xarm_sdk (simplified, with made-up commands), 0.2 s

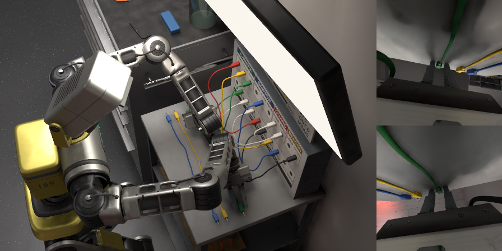R 485 -211 16, 6 -74 -67, 100 8 0, 22. L 444 182 15, -7 74 -67, -100 -9 0, 22. Base. Camera 123 -915 1603, 15 54 -83, 96 -28 -1
right.set_servo_cartesian([484.8, -210.6, 15.7, 179.9, 47.9, 94.5])
right.set_gripper_position(169)
left.set_servo_cartesian([443.9, 182.2, 15.5, 179.9, 47.9, -84.9])
left.set_gripper_position(169)
base.move(0.0, 0.0, 0.0)

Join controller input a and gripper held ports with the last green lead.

right.set_servo_cartesian([484.7, -210.4, 15.6, 179.2, 48.1, 94.0])
right.set_gripper_position(0)
left.set_servo_cartesian([444.3, 183.1, 14.5, 179.8, 47.9, -84.9])
left.set_gripper_position(0)
base.move(-0.1, 0.0, 0.0)
